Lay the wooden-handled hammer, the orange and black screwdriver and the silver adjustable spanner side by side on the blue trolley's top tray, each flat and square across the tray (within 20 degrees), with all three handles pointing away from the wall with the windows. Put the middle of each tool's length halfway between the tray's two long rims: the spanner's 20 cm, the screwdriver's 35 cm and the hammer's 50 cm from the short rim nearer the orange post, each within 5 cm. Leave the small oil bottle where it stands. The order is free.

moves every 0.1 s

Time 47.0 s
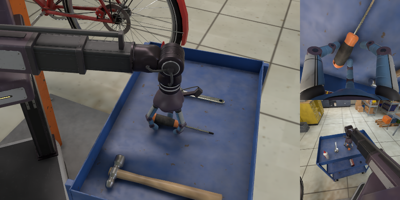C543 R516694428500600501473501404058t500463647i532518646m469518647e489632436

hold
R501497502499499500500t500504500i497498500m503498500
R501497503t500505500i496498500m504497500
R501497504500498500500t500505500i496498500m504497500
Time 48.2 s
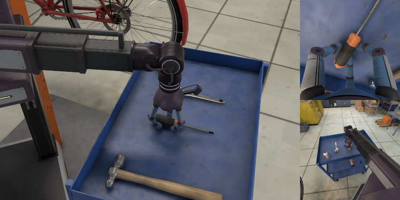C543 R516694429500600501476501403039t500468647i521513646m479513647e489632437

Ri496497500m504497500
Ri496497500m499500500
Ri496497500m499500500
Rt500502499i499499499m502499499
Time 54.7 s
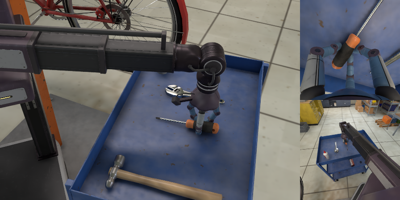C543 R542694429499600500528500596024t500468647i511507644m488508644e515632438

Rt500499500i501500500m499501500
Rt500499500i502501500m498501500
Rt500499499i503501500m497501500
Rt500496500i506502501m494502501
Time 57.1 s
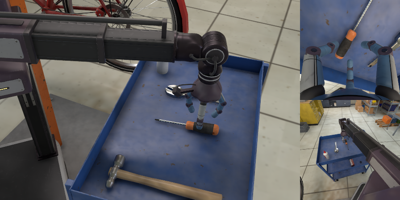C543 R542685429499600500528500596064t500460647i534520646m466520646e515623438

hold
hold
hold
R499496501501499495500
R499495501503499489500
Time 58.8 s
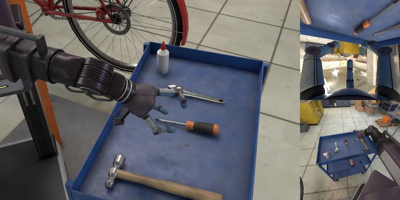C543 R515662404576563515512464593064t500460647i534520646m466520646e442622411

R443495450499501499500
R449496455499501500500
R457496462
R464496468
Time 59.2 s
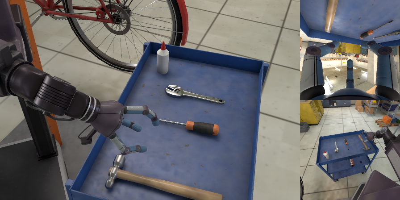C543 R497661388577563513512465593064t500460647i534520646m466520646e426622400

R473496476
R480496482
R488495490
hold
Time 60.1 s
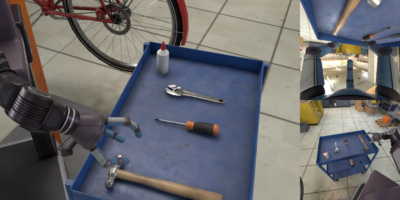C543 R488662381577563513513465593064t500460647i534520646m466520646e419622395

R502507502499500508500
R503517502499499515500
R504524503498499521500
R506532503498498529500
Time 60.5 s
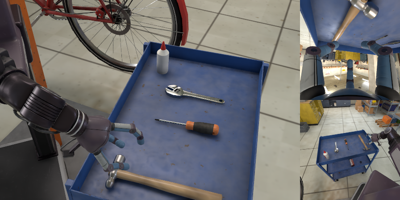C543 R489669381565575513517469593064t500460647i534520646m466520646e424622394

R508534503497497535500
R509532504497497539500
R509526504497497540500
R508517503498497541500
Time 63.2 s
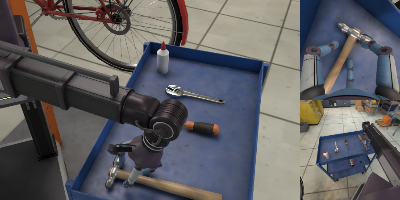C543 R490691382464593510528500596064t500460647i534520646m466520646e487632392

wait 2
R500494501500500499500t500505500i497498500m504498500
R500495501499500497500i496497500
R499495502499500496500t500505500m504498500
R498495502498499495500t500505500i496498500m504498500
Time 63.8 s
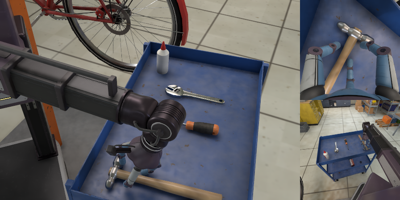C543 R490692382466594510528500596056t500465647i531518646m469518646e486633392

R498495502498499495500t500505500i496498500m504497500
R498496502498500495500t500505500i496498500m504498500
R498496502498500495500t500505500i496498500m504498500
R498496502499500494500t500505500i496498500m504498500
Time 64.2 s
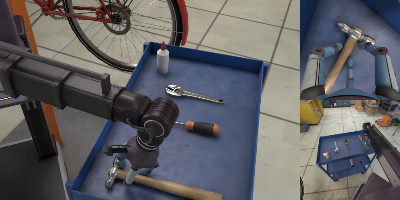C543 R490693382471595508527500596045t500471647i526515646m473516646e482633393

R498495501499500495500t500505500i497498501m504498500
R498495501499500496500t500505500i497498501m503498501
Rt500501500i497498501m503498501
Ri496498500m503497500
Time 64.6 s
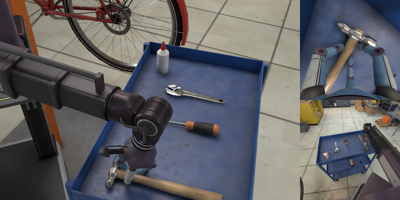C543 R489694382476597507527499596034t500475647i521512647m479513646e479633394

R500493502499500499500i501500500m503497500
Rm503497500
Ri502501500m503498500
Rt500502499i499500500m500499500
Rt500511496i489494495m509494495
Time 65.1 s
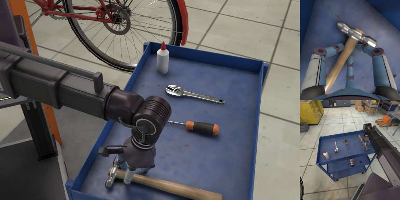C543 R489694382477597507527500596031t500474647i520512646m482511646e478633394

Rt500519492i479488489m519489489
Rt500524489i475484484m525485484
Rt500518492i490489494m512489493
Rt500518492i499490498m501490498
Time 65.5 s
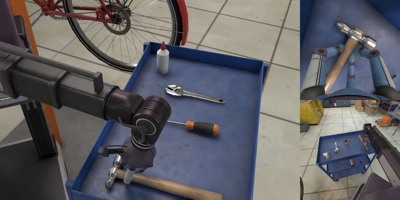C543 R489694382477597507527500596016t500476647i507510642m494509642e478633395

Rt500519491i501489498m499490498
Ri502488498m499489498
hold
Rt500520490i502487498m498488497
hold
Rt500521490i504487499m497487498
hold
Ri505486499m496487499
hold
R500490501t500523488i502484496m499485496
R500484501t500525487i500482495m502483495e512491478
R500475501t500523488i502483496m500484496e512483478
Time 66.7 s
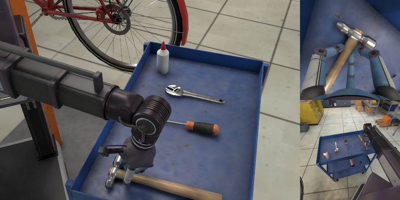C543 R489694382477597507527500596016t500475646i507509642m492509642e478632395

R500469501t500524488i501482496m501483495e512477478
R500470501t500525487i500481495m502482494e513478477
R501476501m501482494e513485477
Ri501482495e513493477
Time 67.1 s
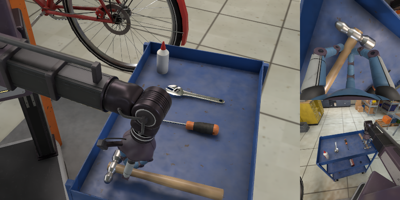C543 R489687382477597506527500596016t500474647i507508642m492508642e478625395

hold
hold
hold
R502492507
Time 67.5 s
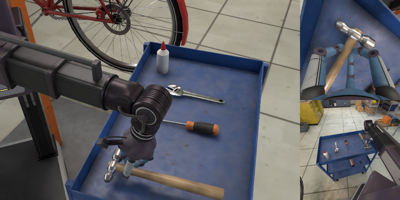C543 R489686382477597507527500596016t500474647i507508642m492507642e478624395

R505492513
R508492523
R511492529t500527486m501483494
R513492535
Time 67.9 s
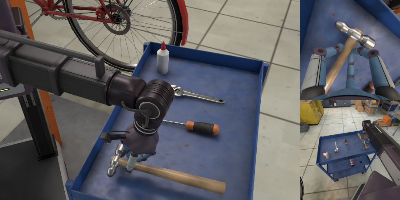C543 R491686388477597506527500596016t500474647i507508642m492507642e480624399

R514493538
R513493536
R512494532
R510493525
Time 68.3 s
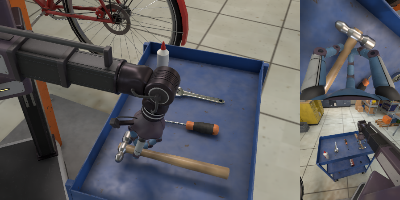C543 R496686399477597506527500596016t500474647i507508642m492507642e483624409

R507493518
R504494512
hold
hold
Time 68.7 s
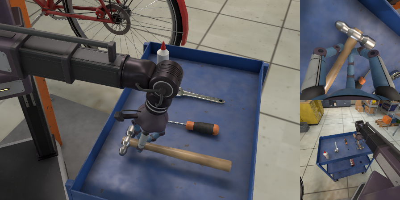C543 R497685403477597506527500596016t500474647i507508642m492507642e485624413

Rt500527485i502483495m500483494
hold
hold
hold
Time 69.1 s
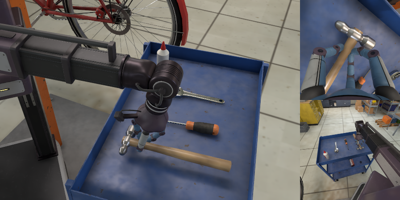C543 R497685403477597507527500596016t500474646i507508642m492507642e485624413

hold
R501499501e513506477
R501507501e512514477
R501516501e512521477
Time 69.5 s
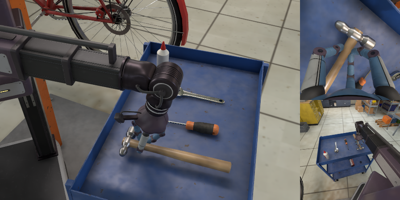C543 R498688403477597507527500596016t500474646i507508642m492507642e485626413

R500519501e512526477
R500515501e512522478
Re511513478
hold
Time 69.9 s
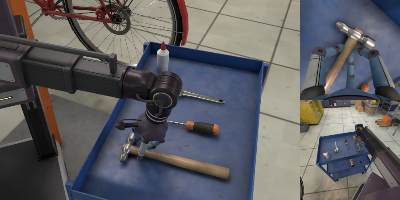C543 R497694403477597507527500596016t500474646i507508642m492507642e485632412

hold
hold
R500495501500500502500t500519492i501490498m502491497
R501494501501500503500t500505499i500497500m500497500
R501493501502500505500t500499500i501500500m499500500
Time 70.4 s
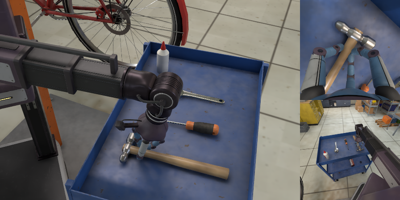C543 R497694403476597507527500596016t500474646i507508642m493508642e486633412

R501492502502500505500t500499500i502501500m498500500
R501491502501500505500t500499499m497501500
R501491502501500505500t500499499i503502500m497501500
R501491501501500505500t500494500i511505502m489505502
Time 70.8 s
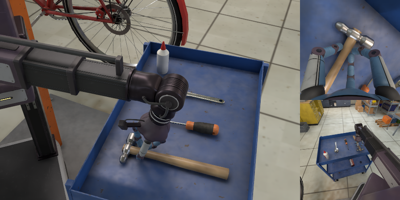C543 R497693403470595509527499596021t500471646i509509642m490509643e489633411

R501491501501500504500t500490500i516507503m484507503
Rt500492500i516506503m484507503
Rt500498500i512504503
Rt500503500m494502501
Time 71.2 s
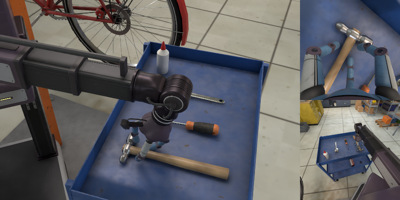C543 R498692403467594510527499596049t500462646i525516645m474516646e491633410

hold
Ri502501500
Rt500501500
R500492501i503501500m499501500
R500486501i503501501e511492478
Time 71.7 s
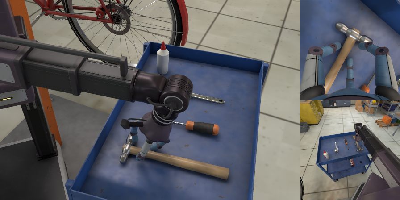C543 R498692403467594510527499596051t500466646i528517646m472517646e491633410

R500477501e511483478
R500468501i501500500e512476478
R500460501i499500500e515472477
R500458502e515470477
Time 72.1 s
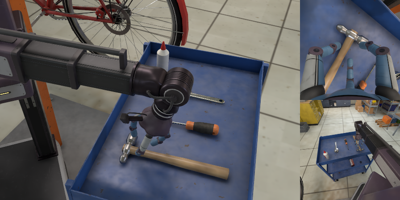C543 R497687403467594510527499596053t500466646i530517647m471517646e491626410

R501458502e515470477
R501459502e514470477
R501459501e513471477
R500461501e511471477
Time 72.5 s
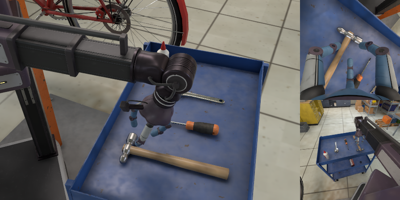C543 R497675403466593510527499596052t500466646i529517647m471517646e492616411

R500467501e509472478
hold
hold
hold
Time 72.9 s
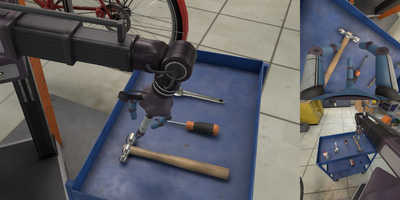C543 R497668403467594510527499596052t500466646i529517647m471517646e491609411

hold
hold
R500489501e513495476
R501481501e513487476
R501470501e514479476
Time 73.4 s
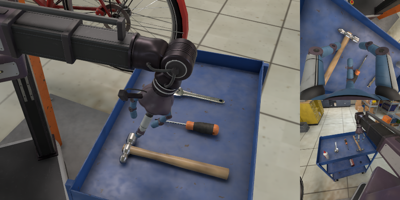C543 R497667403467594510527499596052t500466646i529517647m471517646e491608411

R500463502e515473476
R500460502e515471476
R500462502e513470476
R501468501e512473476
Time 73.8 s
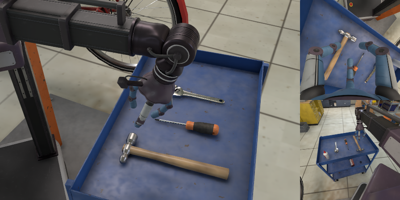C543 R497657403466594510527499596052t500466646i529517647m471517646e491599411

R501477501e511483476
hold
hold
R500494502
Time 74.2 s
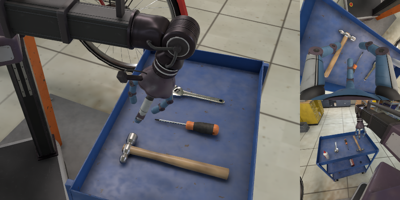C543 R498653403467594510527499596052t500466646i529517647m471517646e491594411

hold
hold
hold
hold
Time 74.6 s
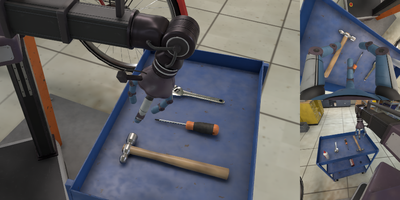C543 R497654403467594510527499596052t500466646i529517647m471517646e491594411

hold
hold
hold
hold
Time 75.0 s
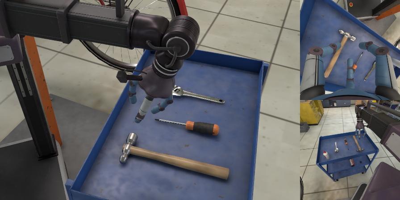C543 R497653403467594510527499596052t500466646i529517647m471517646e491594411

done
